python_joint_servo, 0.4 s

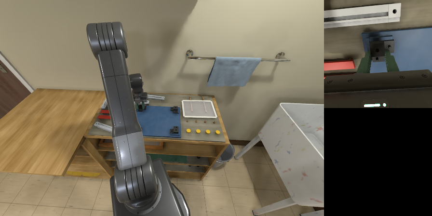R joints 7 49 86 0 45 -162, 562 -125 829, 0 0 -100, -42 -91 0, 29. Torso joints 443. Base. Camera -93 -30 1486, 65 -26 -72, -37 -93 0
arm.servo_j([0.118, 0.856, 1.501, -0.001, 0.780, -2.825])
arm.gripper.move(0.029)
torso.move(0.443)
base.move(0.000, 0.000, 0.000)

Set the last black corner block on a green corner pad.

arm.servo_j([0.118, 0.856, 1.501, -0.001, 0.782, -2.825])
arm.gripper.move(0.042)
